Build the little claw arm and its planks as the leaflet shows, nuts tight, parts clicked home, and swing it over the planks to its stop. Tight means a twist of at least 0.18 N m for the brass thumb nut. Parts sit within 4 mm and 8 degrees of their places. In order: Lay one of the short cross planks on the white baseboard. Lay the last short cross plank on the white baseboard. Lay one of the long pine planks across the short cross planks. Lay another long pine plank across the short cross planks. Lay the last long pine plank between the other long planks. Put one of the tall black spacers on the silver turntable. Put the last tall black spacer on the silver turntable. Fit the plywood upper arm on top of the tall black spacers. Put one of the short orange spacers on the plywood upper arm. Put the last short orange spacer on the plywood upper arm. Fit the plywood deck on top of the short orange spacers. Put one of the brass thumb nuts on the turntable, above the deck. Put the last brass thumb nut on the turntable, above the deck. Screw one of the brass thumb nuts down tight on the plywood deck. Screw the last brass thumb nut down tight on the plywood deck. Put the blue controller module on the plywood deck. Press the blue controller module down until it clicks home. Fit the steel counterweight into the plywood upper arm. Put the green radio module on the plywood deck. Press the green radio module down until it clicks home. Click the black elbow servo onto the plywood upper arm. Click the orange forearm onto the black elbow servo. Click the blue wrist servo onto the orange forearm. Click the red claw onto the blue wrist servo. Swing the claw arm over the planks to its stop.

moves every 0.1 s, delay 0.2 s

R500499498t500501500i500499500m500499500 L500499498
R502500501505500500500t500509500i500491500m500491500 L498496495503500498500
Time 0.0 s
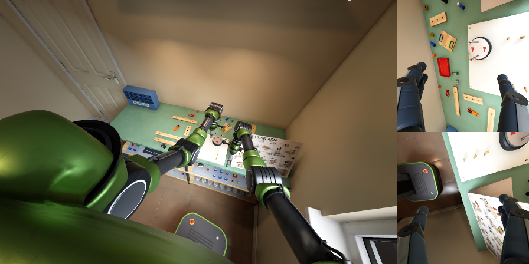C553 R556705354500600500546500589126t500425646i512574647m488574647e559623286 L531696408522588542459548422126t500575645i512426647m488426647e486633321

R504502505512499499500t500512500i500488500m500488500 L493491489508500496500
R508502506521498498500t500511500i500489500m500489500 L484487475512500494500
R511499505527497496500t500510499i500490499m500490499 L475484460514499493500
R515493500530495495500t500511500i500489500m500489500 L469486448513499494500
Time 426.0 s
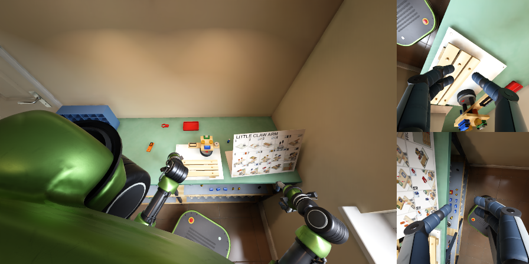C553 R596668284513597522521519404041t500470645i512528647m488529647e535655199 L473683329506597525453481586032t500526645i512476646m488476646e429646227

B470564528
B469565528
B470563527
B472560525
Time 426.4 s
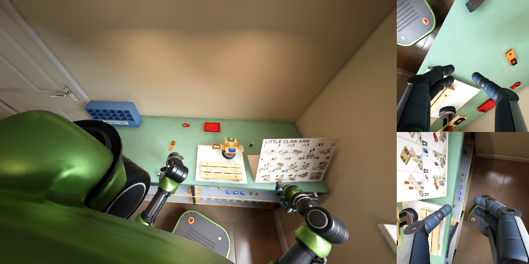C553 R596668283513597522521519404041t500470645i512528647m488529647e536655199 L473683328506597525453481586032t500526645i512476646m488476646e429646226

B475556524
B477551522
B480544519
B483537516
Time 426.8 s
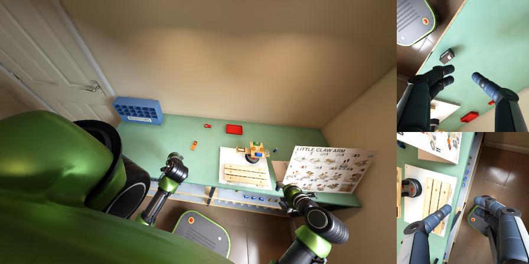C553 R597667284513597522521519404041t500470645i512528647m488529647e537655199 L474683329507597525453481586032t500526645i512476646m488476646e431646227

B487529512
B491521509
B495512505
B498506502
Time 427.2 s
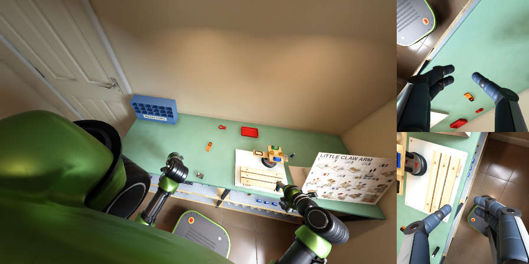C553 R597667283513597522521519404041t500470645i512528647m488529647e540655199 L474683328507597525453481586032t500526645i512476646m488476646e433646227

B499507502
B499515506
B498525510
B498535513
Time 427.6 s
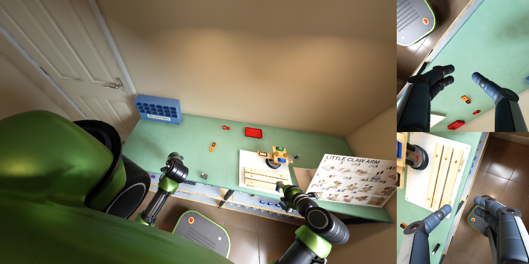C553 R596668284513597522521519404041t500470645i512528647m488529647e537655199 L473683329506597525453480586032t500526645i512476646m488476646e431646228

B497544516
B496551518
B495556521
B495561523
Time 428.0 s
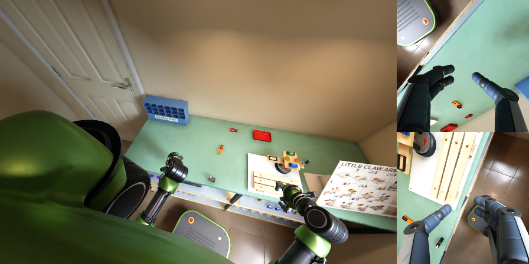C553 R596668284513597522521519404041t500470645i512528647m488529647e536655200 L473683329506597525453481586032t500526645i512476646m488476646e430646228

B495565524
B494568525
B494569526
B494569526
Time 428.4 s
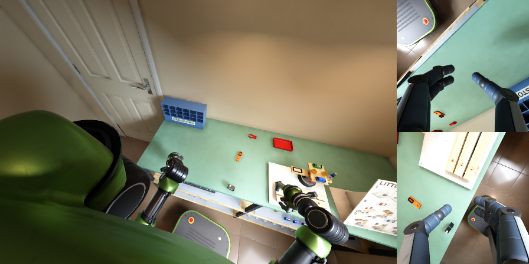C553 R596668284513597522521519404041t500470645i512528647m488529647e535655201 L473683329506597525453481586032t500526645i512476646m488476646e429646228

B494568526
B494566525
B495563523
B495558521
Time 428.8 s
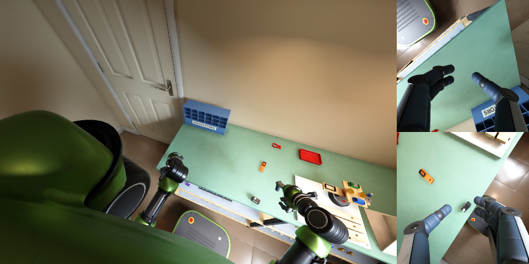C553 R597668283513597522521519404041t500470645i512528647m488529647e536655200 L473683328507597525453481586032t500526645i512476646m488476646e430646227

B496552519
B496545517
B497537514
B498528511
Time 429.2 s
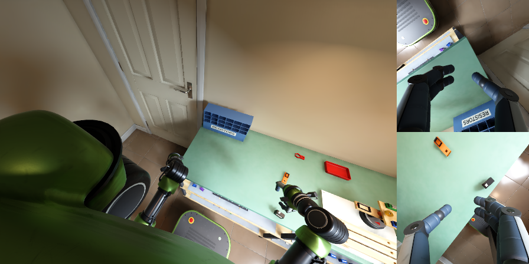C553 R597667283513597522521519404041t500470645i512528647m488529647e538655199 L474683328507597525453481586032t500526645i512476646m488476646e432646227

B499519507
B499510504
hold
hold
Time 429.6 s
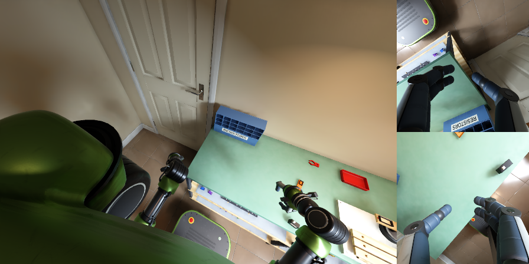C553 R597667283513597522521519404041t500470645i512528647m488529647e540655198 L474683328507597525453481586032t500526645i512476646m488476646e434646227

hold
hold
hold
R500500499500501500500i500499500m500499500
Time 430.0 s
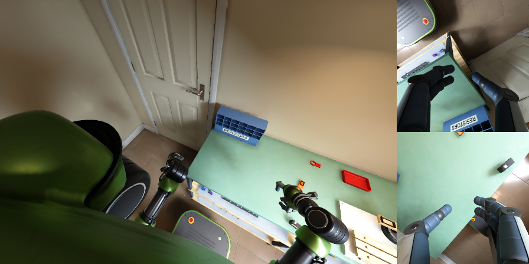C553 R596668284513597522521519404041t500470645i512528647m488529647e539655199 L473683329506597525453481586032t500526645i512476646m488476646e433646227

R505504495499505502500t500502500i500498500m500497500
R512509490499510504500t500507499i500494499m500493499
R518514485498515505500t500503500i500498500m500497500
R521518481497518506500t500500501i500501500m500501500
